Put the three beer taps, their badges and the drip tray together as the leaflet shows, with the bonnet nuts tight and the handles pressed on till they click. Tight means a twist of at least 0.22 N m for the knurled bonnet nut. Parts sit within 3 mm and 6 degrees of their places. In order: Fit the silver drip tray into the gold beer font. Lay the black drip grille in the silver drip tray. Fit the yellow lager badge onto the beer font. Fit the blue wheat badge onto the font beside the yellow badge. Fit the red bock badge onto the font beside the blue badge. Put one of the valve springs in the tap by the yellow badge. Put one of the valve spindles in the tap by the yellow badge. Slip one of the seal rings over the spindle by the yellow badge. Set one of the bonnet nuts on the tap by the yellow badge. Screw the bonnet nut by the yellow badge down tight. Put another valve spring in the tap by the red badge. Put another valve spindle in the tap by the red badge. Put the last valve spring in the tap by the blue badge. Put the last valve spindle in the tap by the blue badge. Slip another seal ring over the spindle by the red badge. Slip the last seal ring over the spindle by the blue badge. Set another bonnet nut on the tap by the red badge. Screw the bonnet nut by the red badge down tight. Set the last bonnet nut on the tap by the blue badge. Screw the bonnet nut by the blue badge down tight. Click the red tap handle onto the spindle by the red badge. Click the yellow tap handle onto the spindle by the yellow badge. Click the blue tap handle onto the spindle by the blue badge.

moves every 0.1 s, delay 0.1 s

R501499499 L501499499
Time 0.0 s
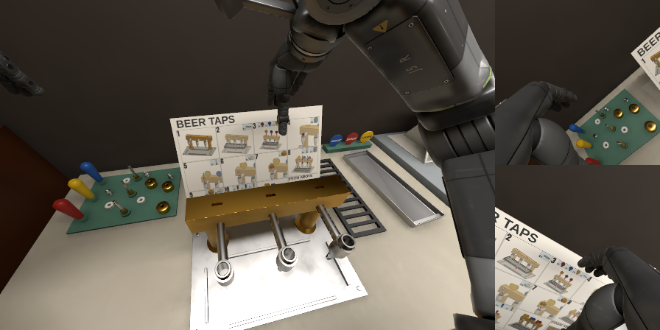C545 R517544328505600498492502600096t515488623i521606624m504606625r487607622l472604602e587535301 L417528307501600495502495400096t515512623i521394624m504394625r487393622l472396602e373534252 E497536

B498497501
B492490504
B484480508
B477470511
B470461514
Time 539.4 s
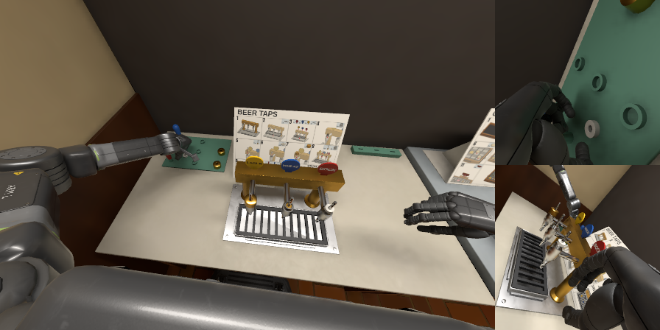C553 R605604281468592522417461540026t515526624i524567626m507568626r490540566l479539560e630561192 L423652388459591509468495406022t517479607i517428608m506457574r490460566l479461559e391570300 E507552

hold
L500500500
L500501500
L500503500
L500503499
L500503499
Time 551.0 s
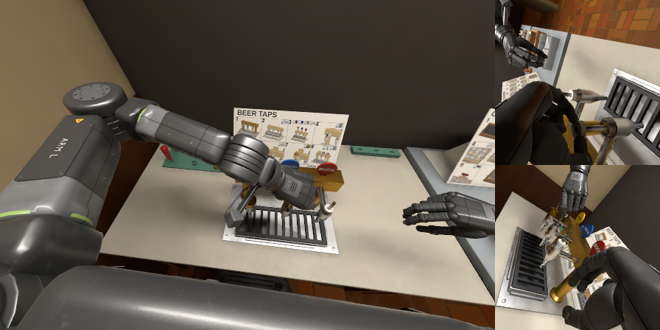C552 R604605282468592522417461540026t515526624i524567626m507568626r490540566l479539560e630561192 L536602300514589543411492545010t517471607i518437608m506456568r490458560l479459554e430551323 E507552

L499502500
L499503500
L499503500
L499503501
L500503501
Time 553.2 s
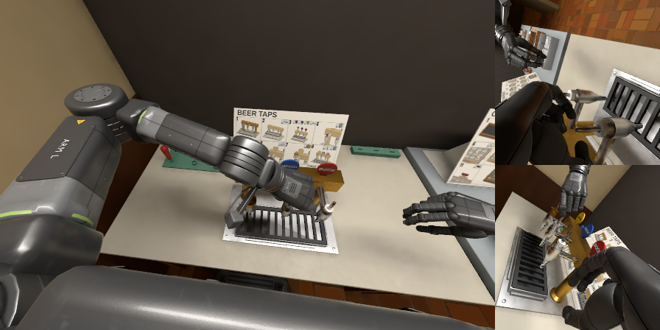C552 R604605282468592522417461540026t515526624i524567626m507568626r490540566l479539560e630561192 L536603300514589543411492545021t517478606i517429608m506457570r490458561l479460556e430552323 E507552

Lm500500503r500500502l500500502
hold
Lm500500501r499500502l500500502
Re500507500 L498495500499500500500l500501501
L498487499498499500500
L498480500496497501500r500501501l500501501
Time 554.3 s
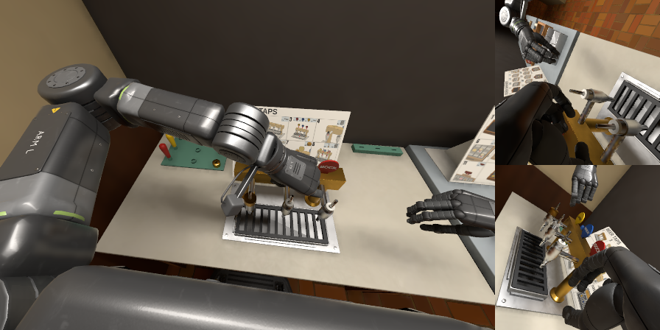C553 R604602281468592522417461540026t515526624i524567626m507568626r490540566l479539560e629560191 L533590301509593535407495537022t516479606i517427608m506457574r490460566l478461560e427543322 E507552

L465488517491486503500
L464492519491486503500e465495486
L464496519492486502500
L464498519492486501500
L464500518493486500500
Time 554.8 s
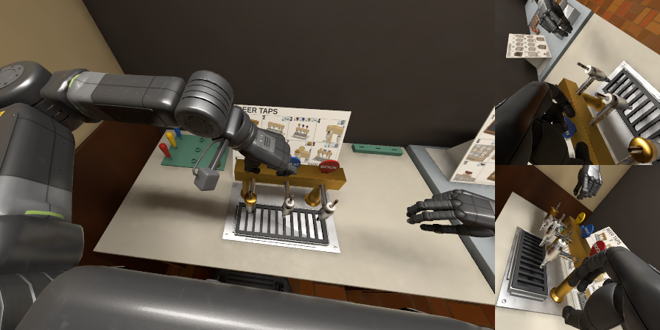C553 R604602281468592522417461540026t515526624i524567626m507568626r490540566l479539560e629560191 L516585309498598522401495515022t516479606i517427608m506457574r490460566l478461560e410540315 E507552

L463501519494486500500
L463500520494487500500e469503477
L463500522494487500500
L465500524494487500500
L468502524494487500500
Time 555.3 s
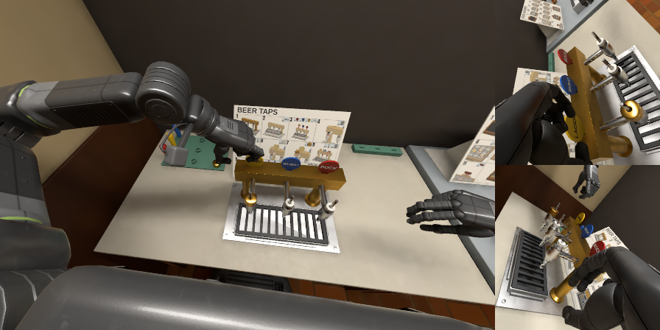C553 R605602281468592522417461540026t515526624i524567626m507568626r490540566l479539560e630560191 L498586319495599510400496492022t516479606i517427608m506457574r490460566l478461560e393544305 E507552

L471504526495488500500
L473507528497489500500
L475511531498490500500
L476514534499491499500
L477517535498491499500e494505493
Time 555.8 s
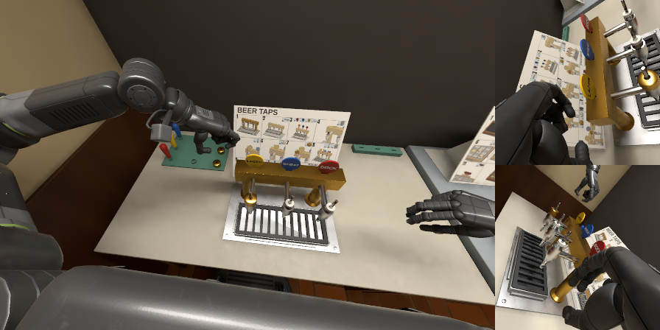C553 R605603281468592522417461540026t515526624i524567626m507568626r490540566l479539560e630560191 L484589332494600501404495473022t516479606i517427608m506457574r490460566l478461560e385547297 E507552

Re500502501 L479519535498490499500
L482520533499490500500
L485522531499491500500
L487523530499492500500
L488526530500492500500
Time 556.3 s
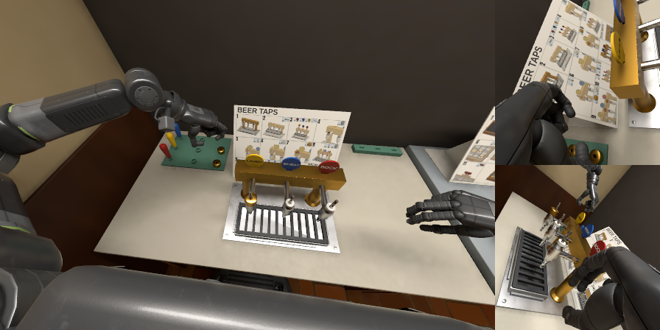C553 R605602281468592522417461540026t515526624i524567626m507568626r490540566l479539560e630560191 L474598349495600497409495458022t516479606i517427608m506457574r490460566l478461560e384551295 E507552

L489529530501493500500
L491531528501493500500e507508507
L492533526500493500500
L494534521500493500500
L496535517500495500500
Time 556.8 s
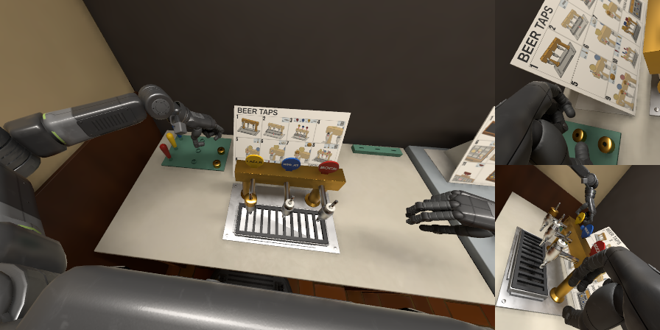C553 R605603281468592522417461540026t515526624i524567626m507568626r490540566l479539560e630560191 L470611362496600496415494448022t516479606i517427608m506457574r490460566l478461560e387556298 E507552

L498535513501496500500
L500534510501497500500
L501532506
L500527504
L499522502e504506502
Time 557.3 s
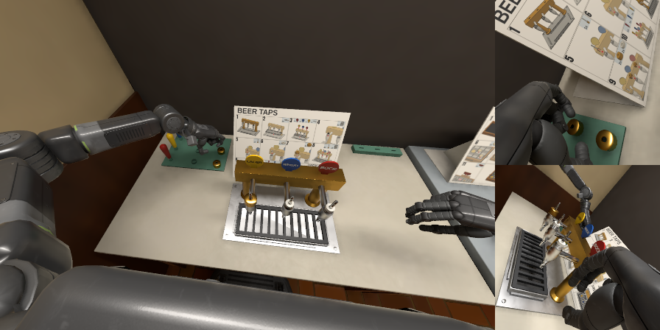C553 R605603281468592522417461540026t515526624i524567626m507568626r490540566l479539560e630560191 L469630369496600496419494442022t516479606i517427608m506457574r490460566l478461560e391563301 E507552

L498514501
hold
L500501500500499500500
hold
hold
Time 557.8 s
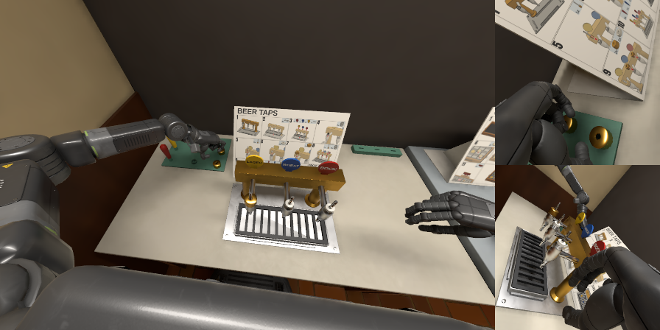C553 R605603281468592522417461540026t515526624i524567626m507568626r490540566l479539560e630561191 L468637370496600496419495441022t516479606i517427608m506457574r490460566l478461560e392565302 E507552

L499500500
Lt501502504i500497506m500500504
Lt501510513i501486515m499495523
Lt501522517i503475516m499472544
Lt500529511i504476509m500448543
Lt500523503i506484502m501446525
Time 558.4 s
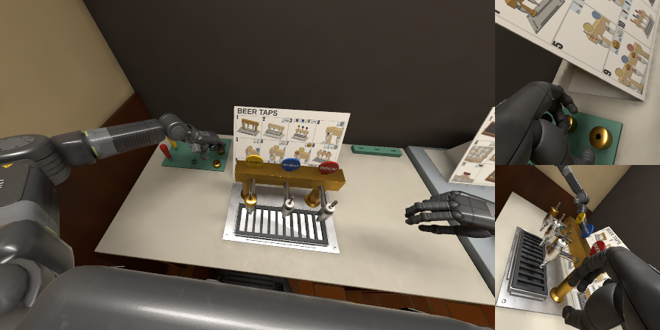C553 R605603281468592522417461540026t515526624i524567626m507568626r490540566l479539560e630561191 L468637370496600496420495441034t518485616i517417620m505455590r490460566l478461560e392565302 E507552

Lt498511500m501467506
Lt498504499i503497499m501484500
hold
Lt499496501i501504501m500504500
L500502500t499490502i500510501m500512500
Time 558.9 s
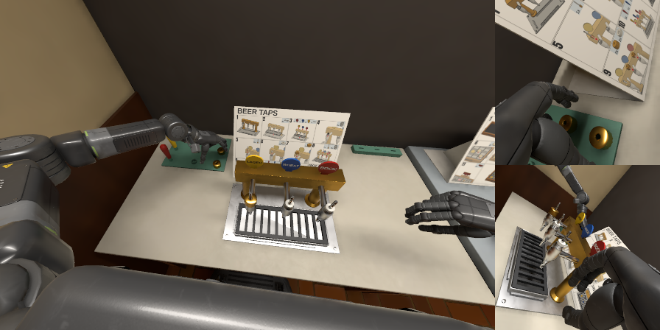C553 R605603281468592522417461540026t515526624i524567626m507568626r490540566l479539560e630561191 L468637370496600496420495441096t516512623i524395624m506395625r490460566l478461560e392565302 E507552

L500504500t500485501i500515501m500512500
L500507501i500512500m500512500
L501509501i500511500m500512500
L501512500i500511500m500512500
L500513500t500498498i500505500m500505500
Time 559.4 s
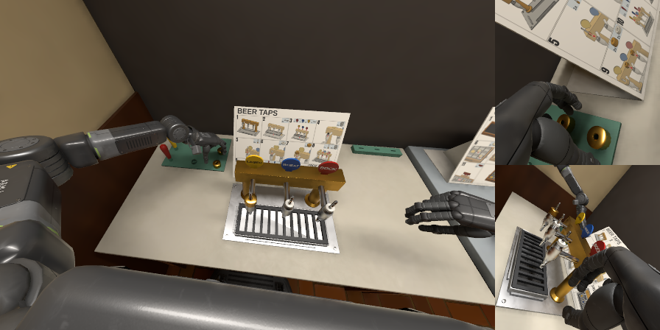C553 R605603281468592522417461540026t515526624i524567626m507568626r490540566l479539560e630561191 L469639370496600496420495441068t515495626i524412625m506413625r490460566l478461560e393566302 E507552

L499513500t499492500i500504500m500504500
L499513500t500497500
L499513500t500494500i500505499m500505499r500499498l501499498
L499513499t500497500i500501500m500501500r500499500l501500500
L499512500t500499500
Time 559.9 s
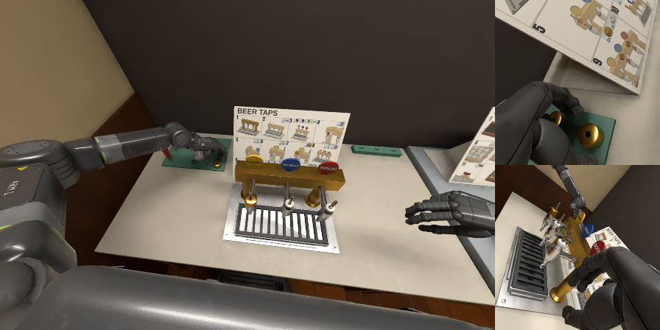C553 R605603281468592522417461540026t515526624i524567626m507568626r490540566l479539560e630561191 L469646370496600496420495441054t515490624i524421625m506421625r490460566l479461559e394570303 E507552

L499510500t500495500i500501500m500501500r501500500l500501500
L499508501t500498500i500499500m500499500r500501500l499500500
L499506500t500496500i500501500m500501500
L500503501t499500500i500499500m500499500
Lt499500500m500499500l501500500
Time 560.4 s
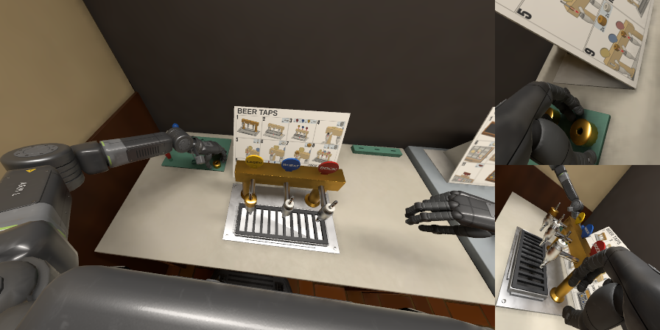C553 R605603281468592522417461540026t515526624i524567626m507568626r490540566l479539560e630561191 L469651370496600496420494441049t515486624i524421625m506421625r490460566l478461559e395572303 E507552

Lt500501500
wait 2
Lt500495500i500505500m500505500
hold
L499500500t500495500i500505500m500505500
Lt500496500i500505500m500505500
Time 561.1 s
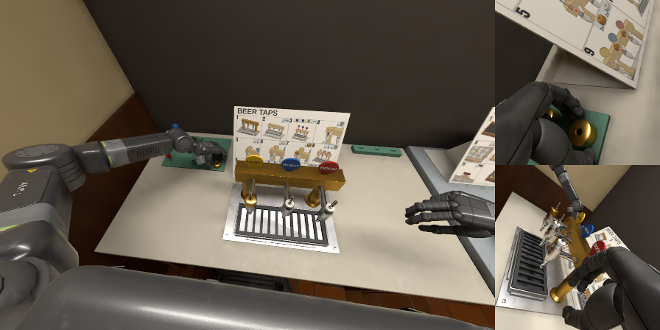C553 R605603281468592522417461540026t515526624i524567626m507568626r490540566l479539560e630561191 L469651370496600496420495441045t515484624i524423625m506423625r490460566l479461559e395572303 E507552

Lt500496500i500505500m500505500
Lt500496500i500505500m500505500
Lt500496500i500505500m500505500
Lt500499500i500505500m501500500
Lt500496499i500501499m500501499
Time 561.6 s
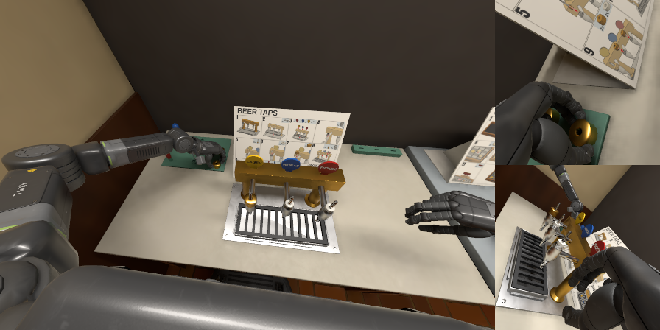C553 R605603281468592522417461540026t515526624i524567626m507568626r490540566l479539560e630561191 L469651370496600496420495441032t515478625i524431625m506431625r490460566l479461559e395572303 E507552

Lt501491498i499502499m500503499r500499498l500499498
Lr500500497l501500497
Li499504500m500504499l501500497
Lr500500497l500500498
L500498500i500504499r500500497l500500498
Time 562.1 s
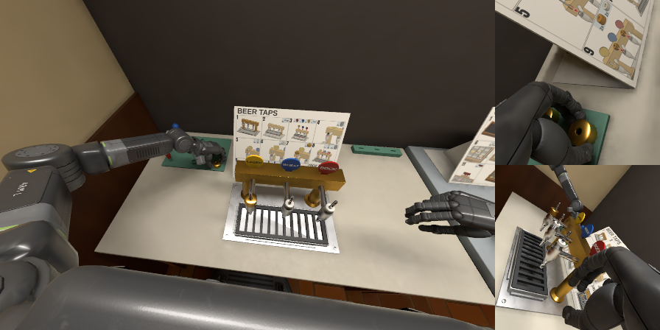C553 R605603281468592522417461540026t515526624i524567626m507568626r490540566l479539560e630561191 L469651370496600496420495441031t515476624i523431626m506431625r490460563l479461556e395572303 E507552

L499493500l500500498
L499485501r500499497l501499498
L499476501
L499470500r500499498l500499498e493484499
L499464499500501500500t500491498i499504499m500505498r500499498
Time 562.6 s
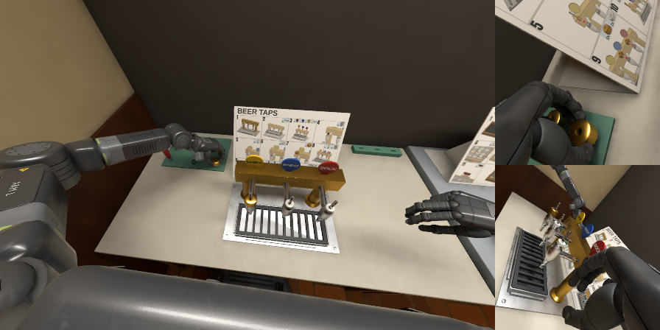C553 R605603281468592522417461540026t515526624i524567626m507568626r490540566l479539560e630561191 L469645370496600496420495441031t515476624i524431625m506431625r490459559l479460553e394570302 E507552

L498460497t500490498i499505499r500499498l500499498
L497459495500501500500t500489498m500506498l500499499
L497460493r500499499l500499499
L496460492500501500500t501489498
L497460491r500499499
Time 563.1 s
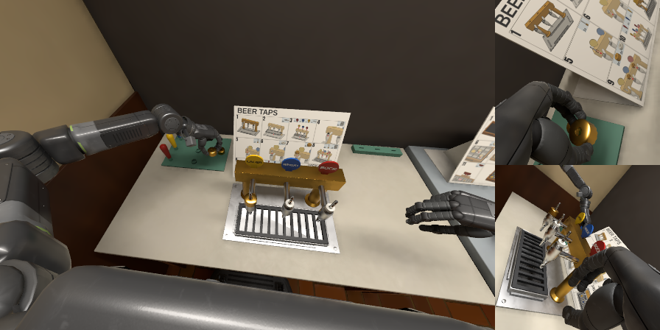C553 R605603281468592522417461540026t515526624i524567626m507568626r490540566l479539560e630560191 L468625367496600497419495442030t515476624i524432625m507431625r490458557l478458551e389562300 E507552

L500462487499502500500e491483493
L503462483
L506463479499502500500
L508464477
L509468475500501500500
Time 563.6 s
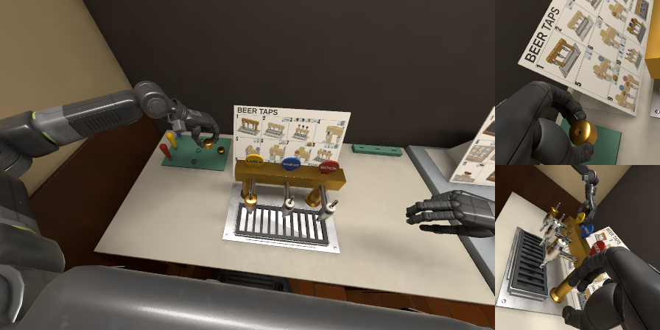C553 R605603281468592522417461540026t515526624i524567626m507568626r490540566l479539560e630560191 L469606359496600496417495444030t515476624i524432625m507431625r490458556l478458551e385554296 E507552

L510470473500501500500
L510474472
L511477472499501499500
L514478470e499489498
L516479468
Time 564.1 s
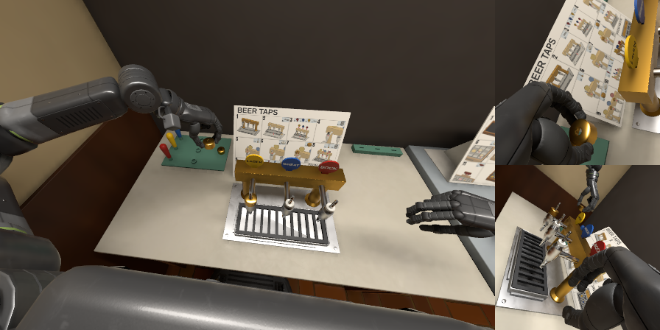C553 R605603281468592522417461540026t515526624i524567626m507568626r490540566l479539560e630561191 L475593345496600497417495445030t515476624i524432625m507431625r490458556l478458551e383549294 E507552

L519481466
L521483466
L524487468
L525491471
L526495474500499500500
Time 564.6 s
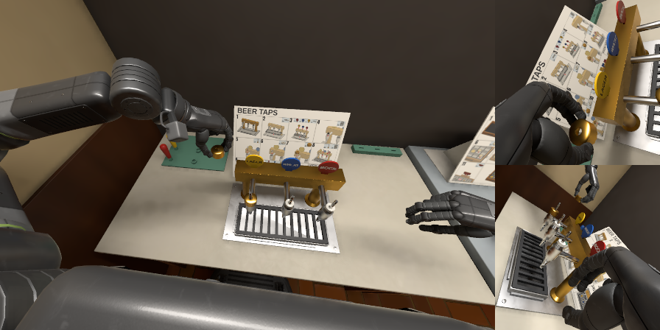C553 R605603281468592522417461540026t515526624i524567626m507568626r490540566l479539560e630561192 L485586329496600497417495445030t515476624i524432625m507431625r490458556l478458551e385545296 E507552

L528497477500498500500e523487521
L530499478499497500500
L531499479499497500500
L533499479500497500500
L535498479500496500500
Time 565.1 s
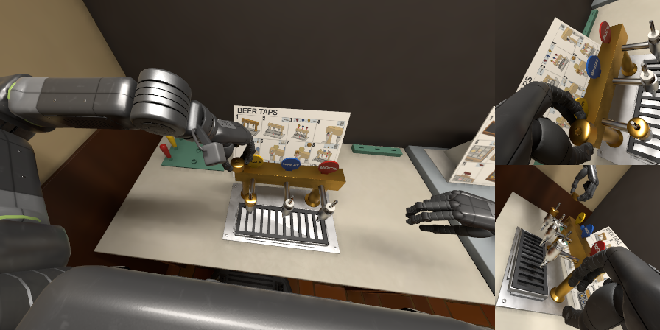C553 R605603281468592522417461540026t515526624i524567626m507568626r490540566l479539560e630560191 L499585317496600496419495442030t515476624i524432625m507431625r490458556l478458551e397539307 E507552

L536499481500496500500
L536499484500496500500
L538500487500496499500
L538500490500495499500
L539500491500495500500e555489511
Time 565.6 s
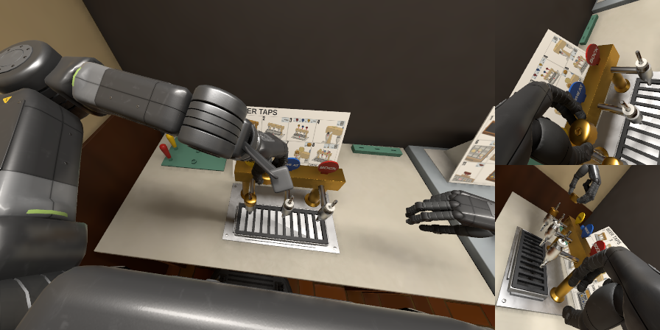C553 R604603281468592522417461540026t515526624i524567626m507568626r490540566l479539560e629560191 L518585309497600496423495436030t515476624i524432625m507431625r490458556l478458551e420534319 E507552

L539500490500495500500
L539500489500494500500
L539501490500494499500
L540502490500494499500
L539503491500494500500
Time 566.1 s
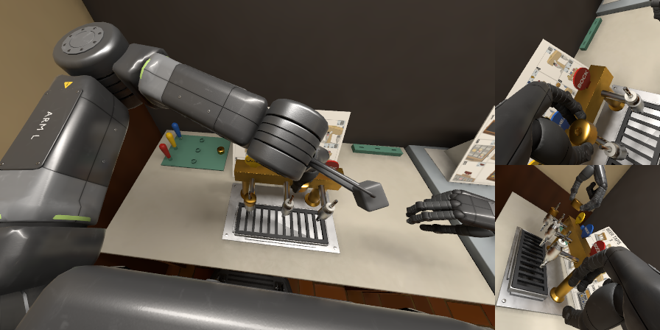C553 R604602281468592522417461540026t515526624i524567626m507568626r490540566l479539560e629560191 L537585303497600495430495429030t515476624i524432625m507431625r490458556l478458551e446530322 E507552

L537505491501494500500e550496492
L535507492501493500500
L530510493500492499500
L525514495500491499500
L518513497500492499500
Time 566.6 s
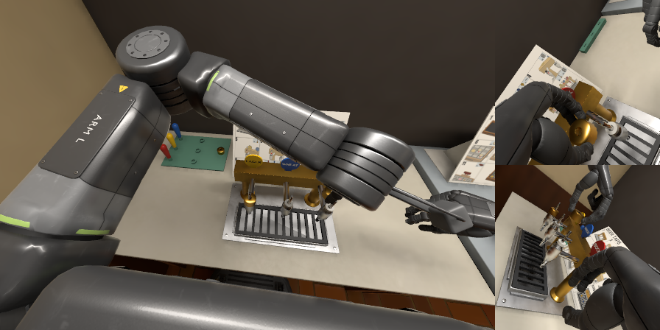C553 R604603281468592522417461540026t515526624i524567626m507568626r490540566l479539560e629560192 L554589299497600495439494421030t515476624i524432625m507431625r490458556l478458551e469530319 E507552

L512509499500495499500
L506505500500497500500
hold
hold
hold
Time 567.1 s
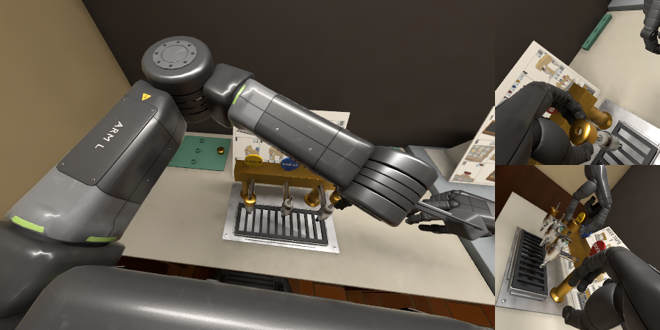C553 R604603281468592522417461540026t515526624i524567626m507568626r490540566l479539560e629560191 L558593299498600495445495417030t515476624i524432625m507431625r490458556l478458551e477533316 E507552

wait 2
L499500501
L499501501
L499503501
L499504501
L499504501
L499504501
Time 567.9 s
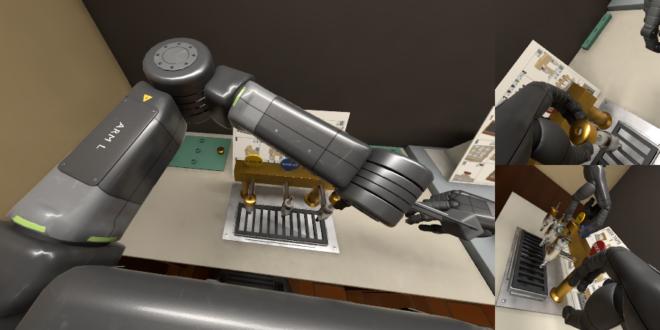C553 R604603281468592522417461540026t515526624i524567626m507568626r490540566l479539560e629560191 L558594299498600495445495417030t515476624i524432625m507431625r490458556l478458551e477533317 E507552

L499505501
L499505501e502508501
L499505501e502514502
L499505501
L499505501
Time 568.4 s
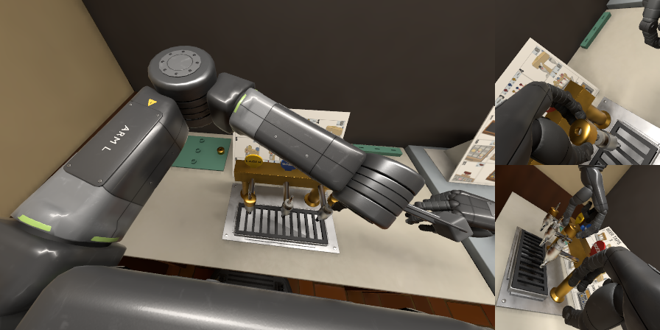C553 R604603281468592522417461540026t515526624i524567626m507568626r490540566l479539560e629561191 L558597299498600495445495417030t515476624i524432625m507431625r490458556l478458551e477537317 E507552

L499505500e502508500
Re500499500 L499506500
L499506500e502514501
L499506501
L499504501e501514501
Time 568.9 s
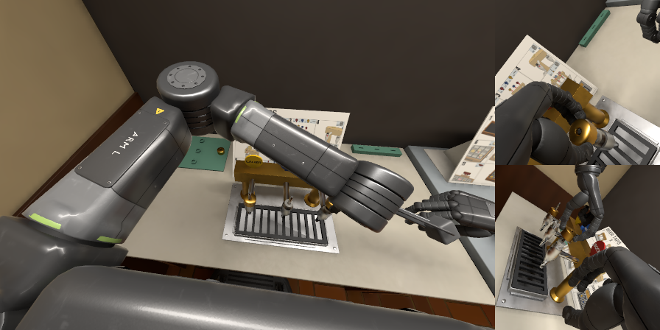C553 R604603281468592522417461540026t515526624i524567626m507568626r490540566l479539560e629561192 L558601299497600495445495417030t515476624i524432625m507431625r490458556l478458551e478542318 E507552

L499505501
L499505500
L499505500
L499505500
L499505500e502508500
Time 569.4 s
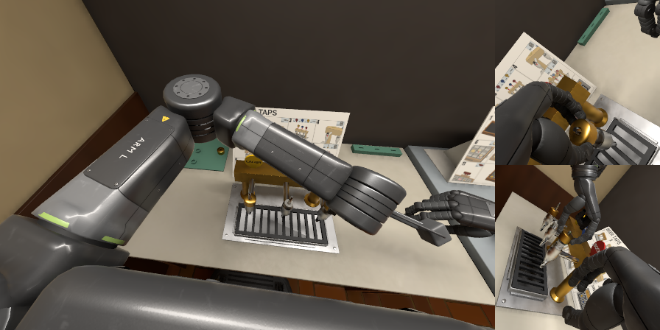C553 R604603281468592522417461540026t515526624i524567626m507568626r490540566l479539560e629561191 L559603299498600495445495417030t515476624i524432625m507431625r490458556l478458551e478546318 E507552

L499505501
L499505501e501515500
L499504501
L499505501
L499505501
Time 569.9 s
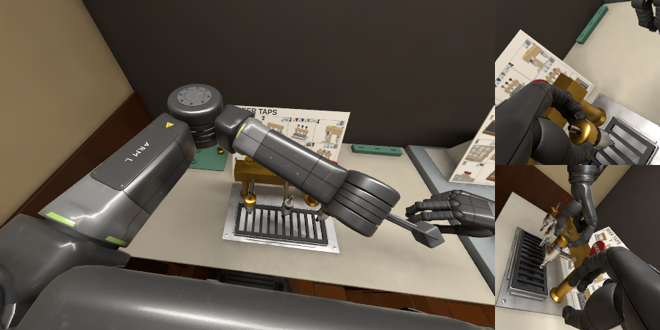C553 R604603281468592522417461540026t515526624i524567626m507568626r490540566l479539560e629561191 L559606299498600495444495417030t515476624i524432625m507431625r490458556l478458551e478551318 E507552

L499503501
L498502501
hold
L499499501
Lt499489498i500505499m499505499
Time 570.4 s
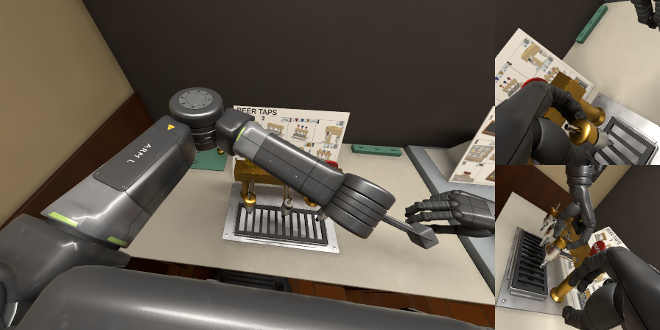C553 R604603281468592522417461540026t515526624i524567626m507568626r490540566l479539560e629561192 L559607299498600496445495417030t516476624i524432625m507431625r490458556l478458551e478552318 E507552

hold
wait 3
L498500501500501500500
L498500501500505500500
L498500501500509500500
L498500501500514500500
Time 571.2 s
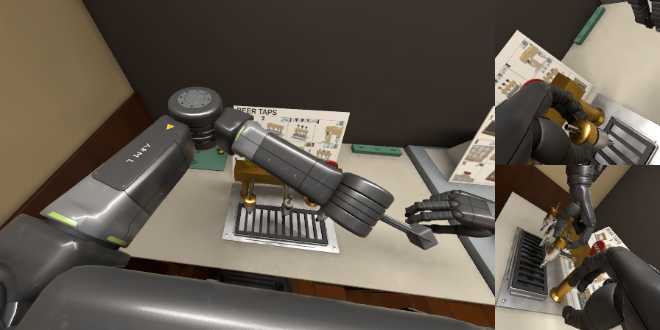C553 R604603281468592522417461540026t515526624i524567626m507568626r490540566l479539560e629561192 L559607299498600496443495418030t516476624i524432625m506431625r490458556l478458551e477552319 E507552

L498500501500517500500
L498500501499520500500
L499500501499520500500
L499500501499520500500
L499500501500520500500
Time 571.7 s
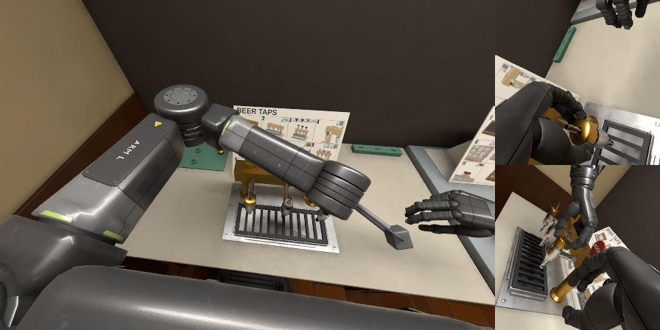C553 R604603281468592522417461540026t515526624i524567626m507568626r490540566l479539560e629561191 L560607299496600496420495440030t516476624i524432625m506431625r490458556l478458551e470552321 E507552

L498501501500520500500
L499500501500520499500
L499500501499520500500
L499500501499520500500
L499500501500520500500
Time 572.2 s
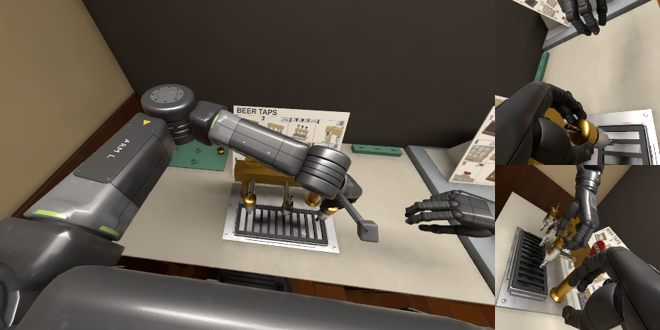C553 R604603281468592522417461540026t515526624i524567626m507568626r490540566l479539560e629561191 L561607298495600498405494470029t516476624i525432625m506431625r490458556l478458551e464552323 E507552

L499500501500519499500
L499500501500519500500
L499500501499519500500t498490498
L499500501499520500500
L499500501500520500500
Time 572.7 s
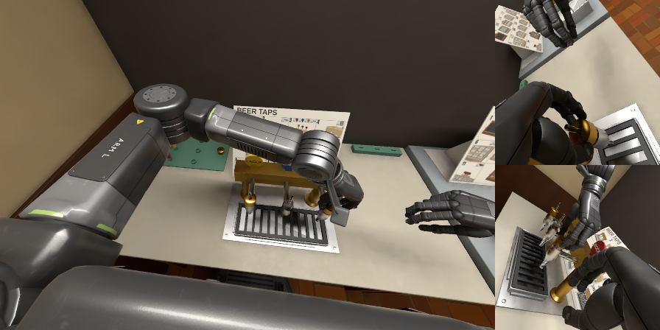C553 R604603281468592522417461540026t515526624i524567626m507568626r490540566l479539560e629561191 L562607297495600499400495503029t516476624i525432625m506431625r490458556l478458551e460553324 E507552

L499500501500520500500
L499500501500520500500
L499500501500520500500
L499500501500519500500
L499500501500519500500
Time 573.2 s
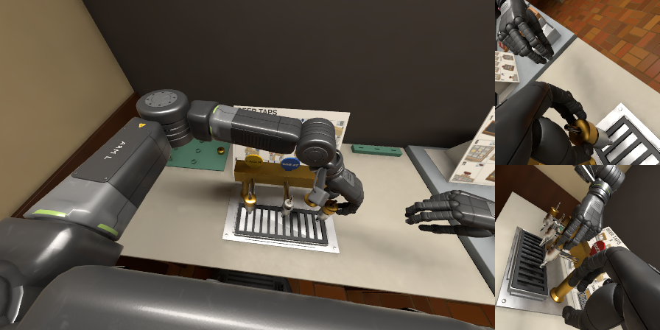C553 R604603281468592522417461540026t515526624i524567626m507568626r490540566l479539560e629561191 L562607295495600501407494536030t515476624i525432625m506431625r490458556l478458551e460555323 E507552

L499500501500520500500
L499501501500520500500
L499500501500520500500
L499500501500520500500
L499500501500520500500
